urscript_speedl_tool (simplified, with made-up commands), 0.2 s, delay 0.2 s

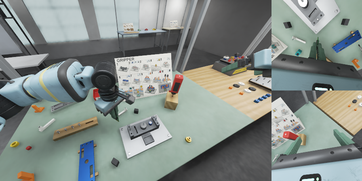R 423 173 326, 10 70 71, 99 0 -15, 110. L -96 353 245, -1 100 0, -57 0 -82, 5. Base. Head 0 40. Camera 488, 0 64 76, 100 0 0

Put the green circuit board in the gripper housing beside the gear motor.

right: speedl(in_tool([0.000, 0.000, 0.000, 0.00, 0.00, 0.00]), a=5)
right: rq_move(0)
left: speedl(in_tool([0.138, -0.115, 0.049, 0.04, -0.01, 1.04]), a=5)
left: rq_move(255)
set_base([0.000, 0.000, 0.00])
set_head([0.00, 0.00])
